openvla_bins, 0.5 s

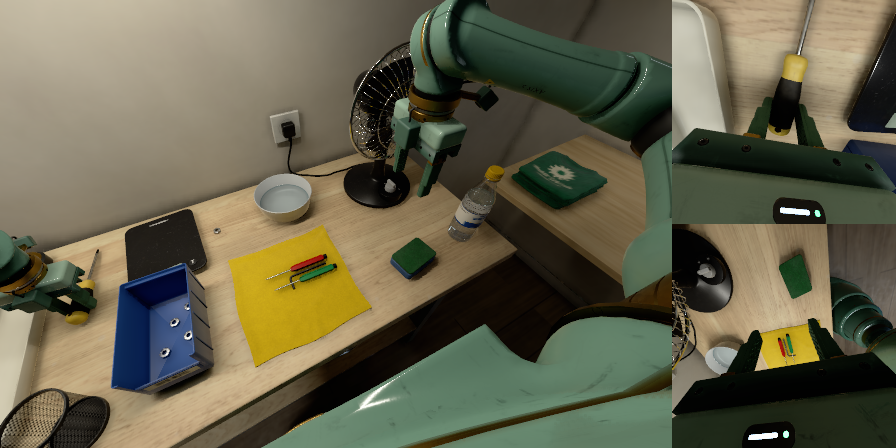R 136 -85 468, 0 64 77, 42 69 -58, 65. L -547 174 549, 0 65 76, 93 -28 23, 33. Base. Head -25 50. Camera 554, 0 -64 -77

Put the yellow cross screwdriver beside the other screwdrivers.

128 128 128 128 128 128 150 138 93 82 128 136 135 0 128 128 128 128 128
